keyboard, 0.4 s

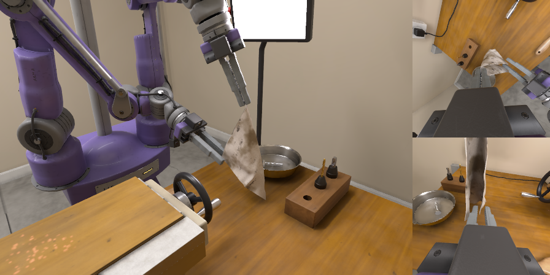R 22 323 554, 68 43 -59, -66 0 -75, 16. L 71 170 532, 34 93 -15, -92 36 14, 2. Camera 420, -3 43 90, 100 6 0

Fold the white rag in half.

R> d2 f2 s2 x16
